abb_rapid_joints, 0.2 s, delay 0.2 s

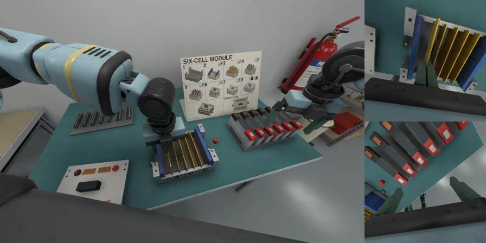R joints 122 54 -87 102 -84 97 -125, 501 -297 162, -1 0 -100, -12 -99 0, 110. L joints 137 29 -111 122 102 -71 111, 384 96 107, -1 0 -100, 40 -92 0, 2. Torso joints 420. Base. Head 9 48. Camera 185 12 477, 66 11 -74, 16 -99 0
T_ROB_R: MoveAbsJ [121.8,54.0,-87.3,102.0,-84.4,97.4,-124.8], vmax, fine, tool0;
T_ROB_R: g_MoveTo 110.0;
T_ROB_L: MoveAbsJ [137.3,28.8,-111.4,122.2,102.1,-71.3,111.4], vmax, fine, tool0;
T_ROB_L: g_MoveTo 1.9;
Set_torso [420.2];
Set_base [0.0,0.0,0.0];
Set_head [9.0,47.7];

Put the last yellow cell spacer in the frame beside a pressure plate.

T_ROB_L: MoveAbsJ [136.9,28.7,-111.9,122.7,100.7,-70.8,112.3], vmax, fine, tool0;
T_ROB_L: g_MoveTo 0.0;
Set_base [0.0,0.1,0.0];
